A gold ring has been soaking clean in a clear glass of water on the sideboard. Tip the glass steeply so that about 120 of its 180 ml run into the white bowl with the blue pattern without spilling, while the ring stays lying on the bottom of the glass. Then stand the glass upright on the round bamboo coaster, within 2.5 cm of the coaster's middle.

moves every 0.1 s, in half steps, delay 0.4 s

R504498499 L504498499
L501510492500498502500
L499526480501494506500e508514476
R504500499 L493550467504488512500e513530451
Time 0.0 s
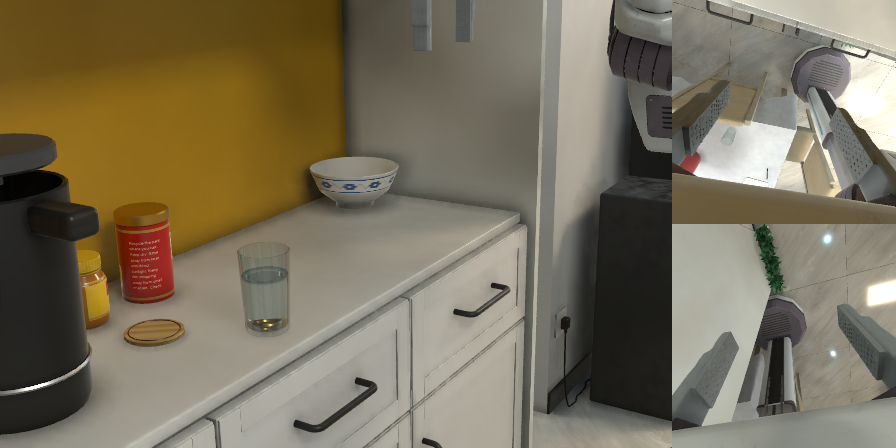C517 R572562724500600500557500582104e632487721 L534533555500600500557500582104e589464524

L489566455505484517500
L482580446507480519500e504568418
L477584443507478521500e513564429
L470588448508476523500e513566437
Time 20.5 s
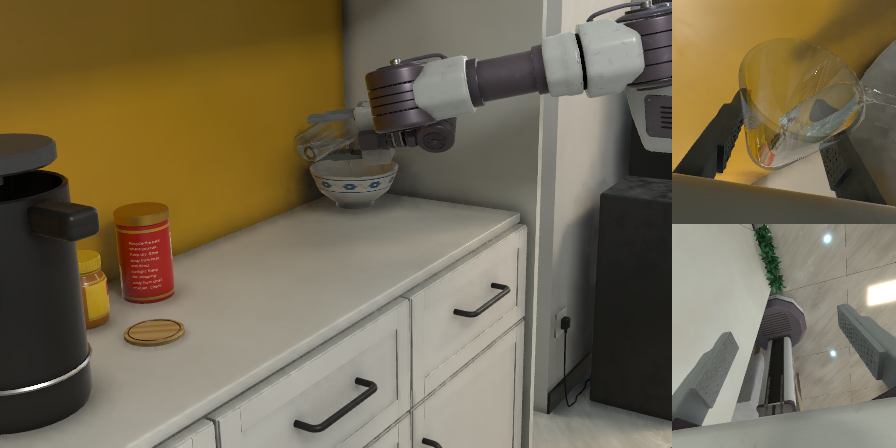C517 R572562724500600500557500582104e632487721 L485585669404511526516597518064e524555590

L501500496505500495500
L499504496513500490500
L499506494520500483500
L499508492525500478500
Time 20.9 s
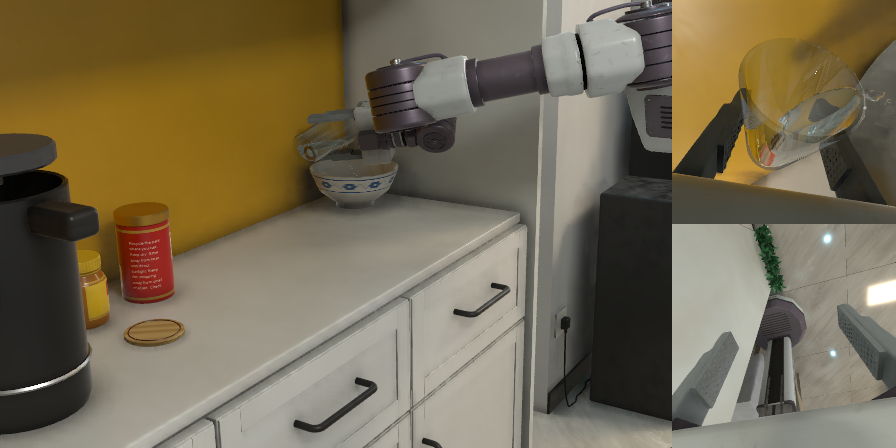C517 R572562724500600500557500582104e632487721 L485585669404511526516597518064e524555590

L498506490528500473500
L498504490530500473500
L496502490530500473500
L497504492530500473500e498500472
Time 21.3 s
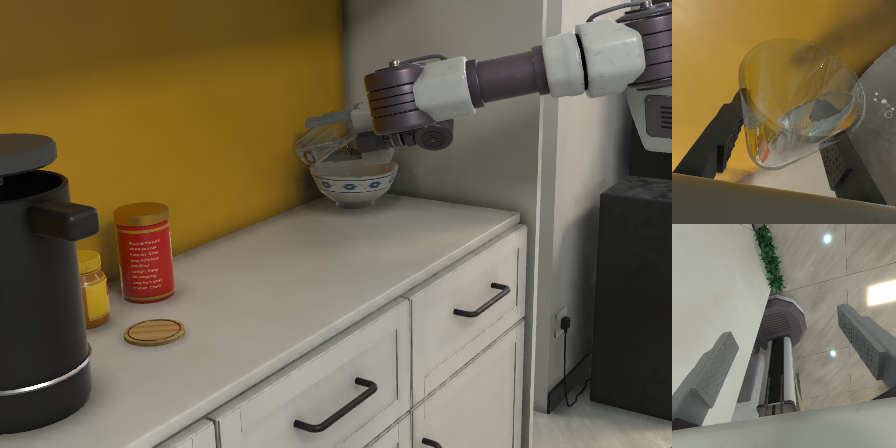C517 R572562724500600500557500582104e632487721 L484586669405517527524593528064e524555588

L497508492530502473500e496494472
L496510490531500475500e495490468
L494514487529500475500
L491514483528500473500
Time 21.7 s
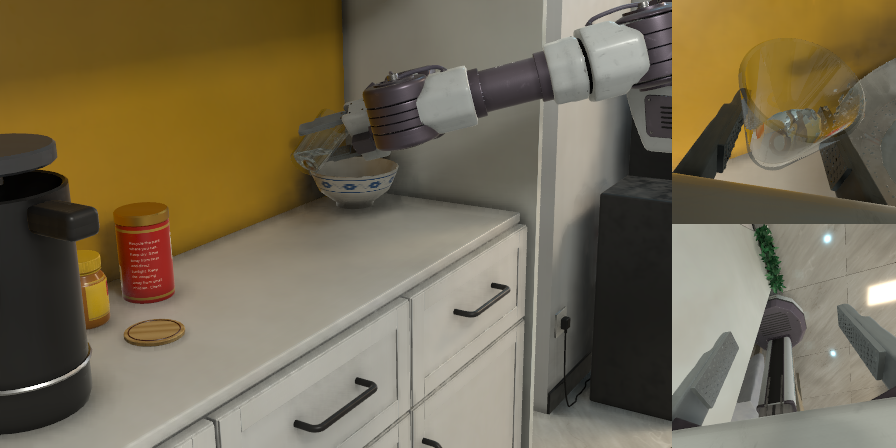C517 R572562724500600500557500582104e632487721 L483588667409528531541579546064e523558580

L489514481528502473500
L491512481529500475500
L494508485525500480500
L496504490518500485500
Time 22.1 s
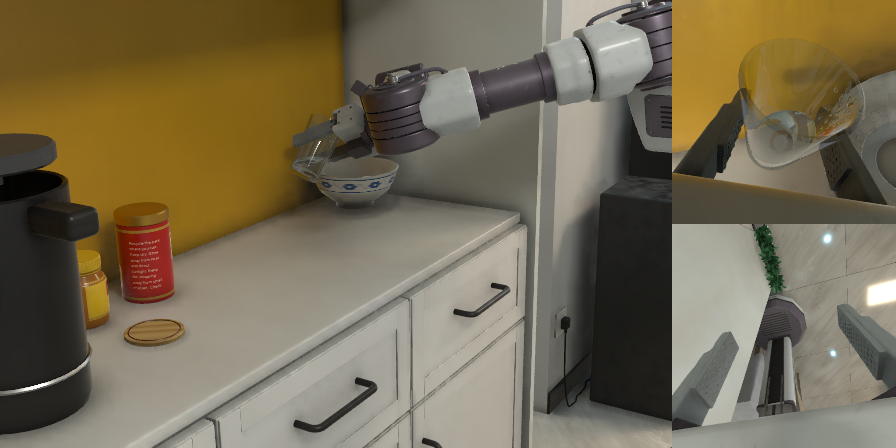C517 R572562724500600500557500582104e632487721 L481592665415537538553559560064e523558573

L499500496509500491500
hold
L504498499500500500500
hold
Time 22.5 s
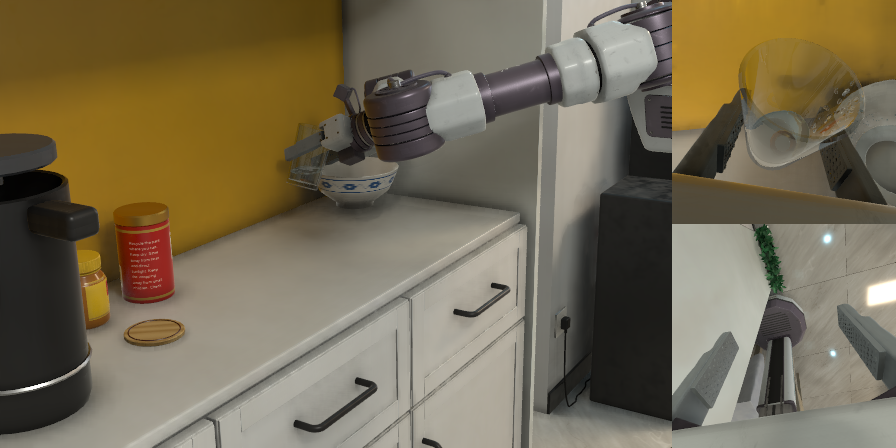C517 R572562724500600500557500582104e632487721 L479595662422543546561538569064e523558563

hold
hold
hold
hold
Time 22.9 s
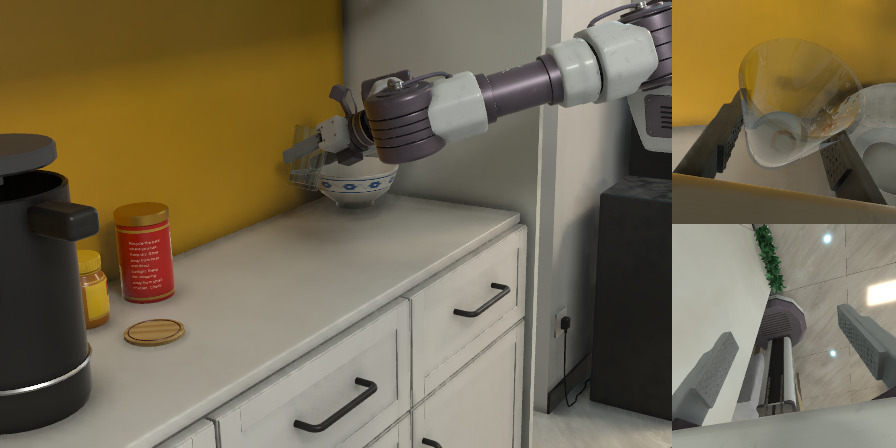C517 R572562724500600500557500582104e632487721 L478595662423544547562534570064e523559561

hold
hold
hold
hold
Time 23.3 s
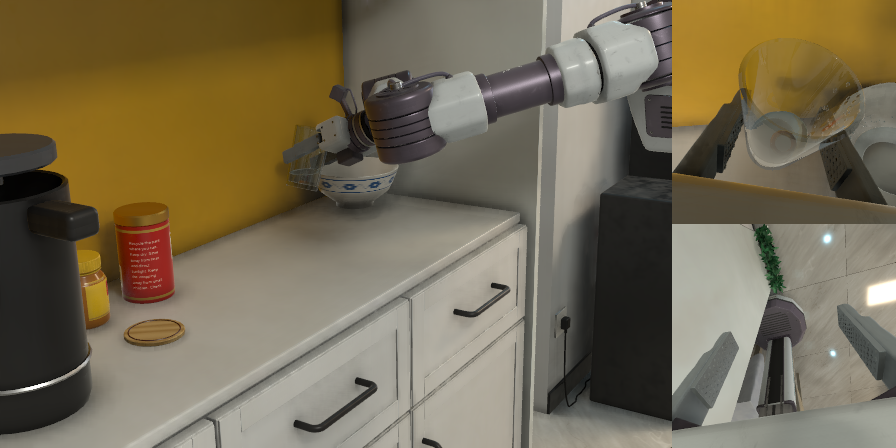C517 R572562724500600500557500582104e632487721 L478595662423544547562534570064e523559561

hold
hold
hold
hold
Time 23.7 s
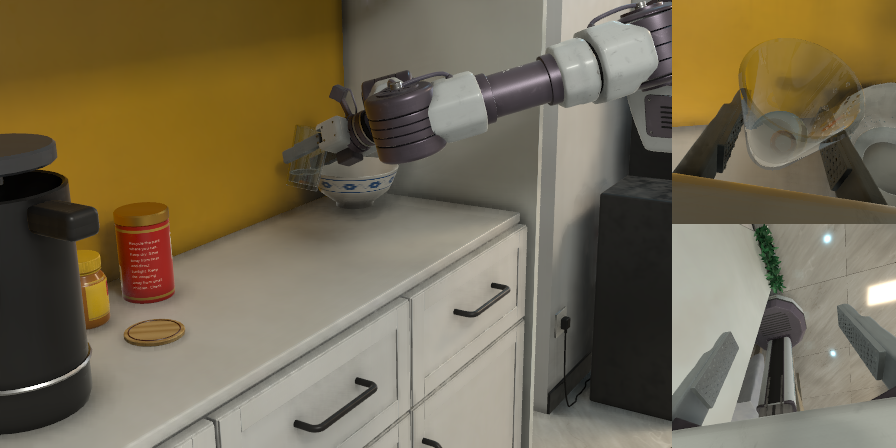C517 R572562724500600500557500582104e632487721 L478595662423544547562534570064e523559561

hold
hold
hold
hold
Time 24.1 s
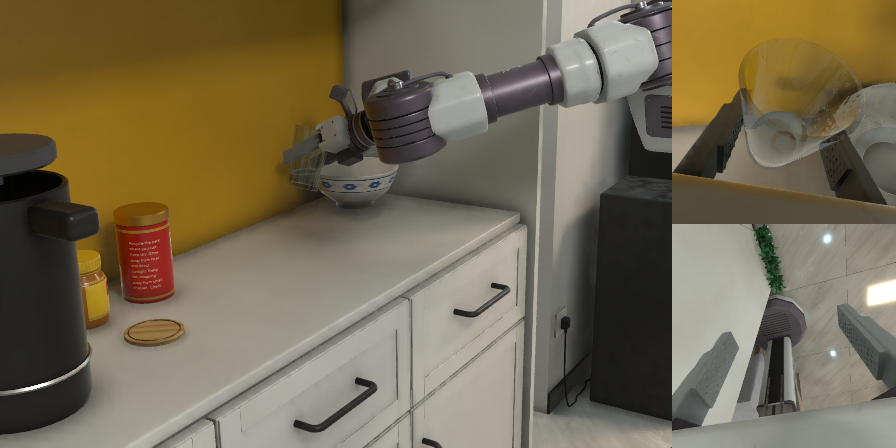C517 R572562724500600500557500582104e632487721 L478595662423544547562534570064e523559561

hold
hold
hold
hold
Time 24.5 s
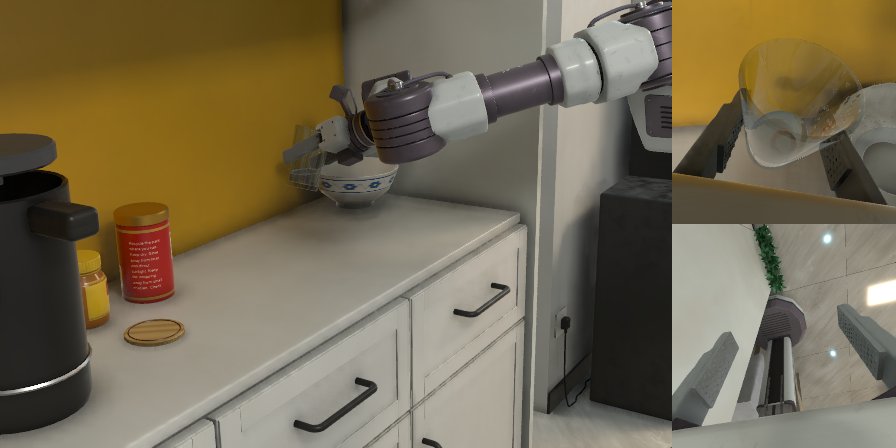C517 R572562724500600500557500582104e632487721 L478595662423544547562534570064e523559561

hold
hold
hold
hold
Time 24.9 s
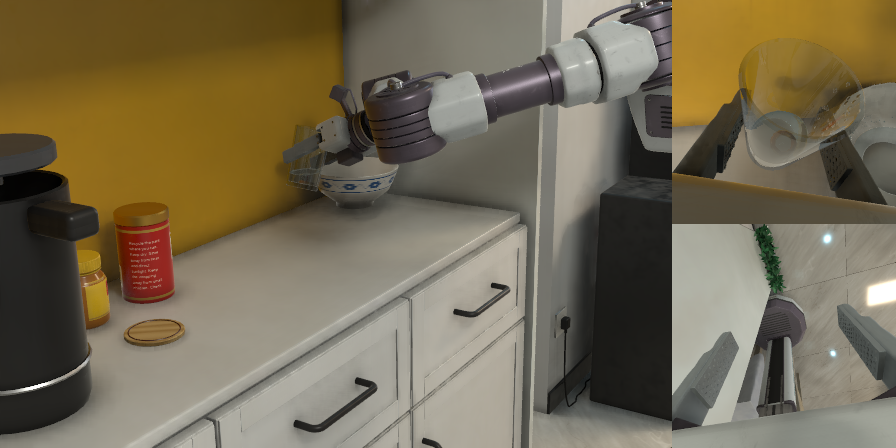C517 R572562724500600500557500582104e632487721 L478595662423544547562534570064e523559561

hold
hold
hold
hold
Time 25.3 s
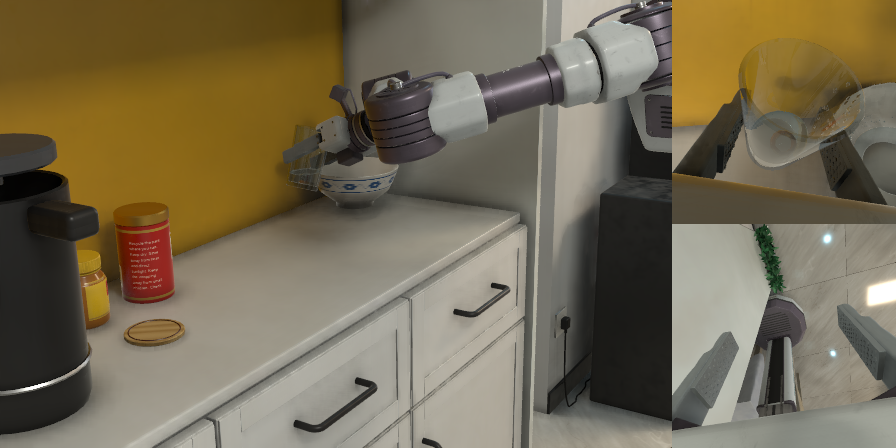C517 R572562724500600500557500582104e632487721 L478595662423544547562534570064e523559561

hold
hold
hold
hold
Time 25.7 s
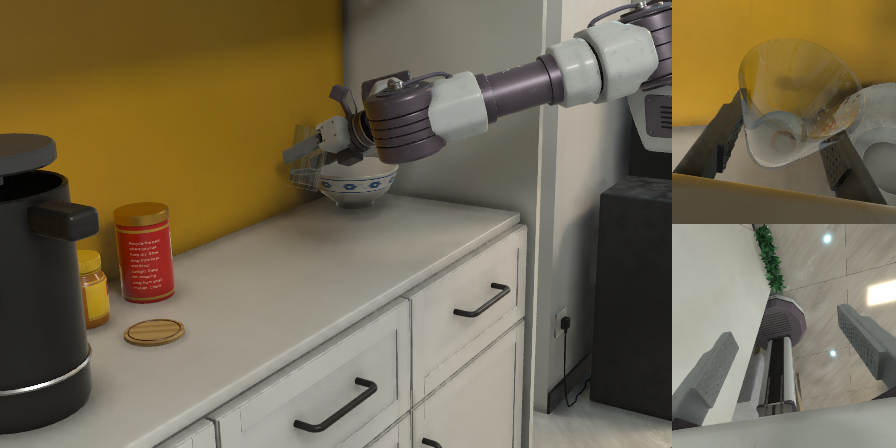C517 R572562724500600500557500582104e632487721 L478595662423544547562534570064e523559561

hold
hold
hold
hold
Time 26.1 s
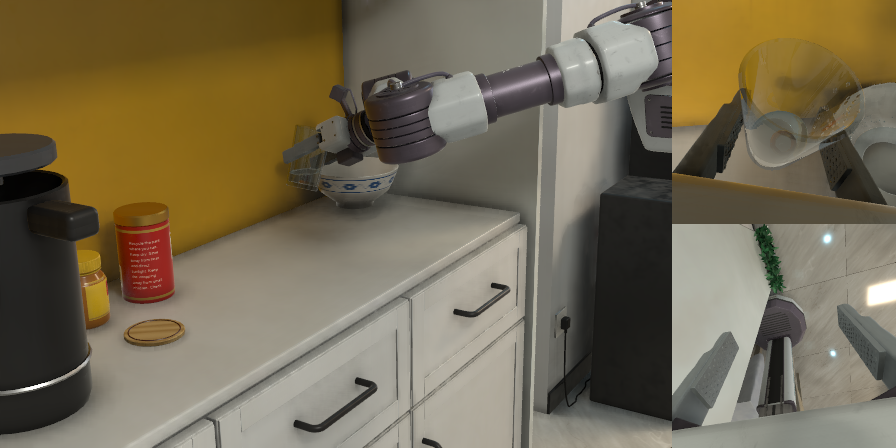C517 R572562724500600500557500582104e632487721 L478595662423544547562534570064e523559561

hold
hold
hold
hold
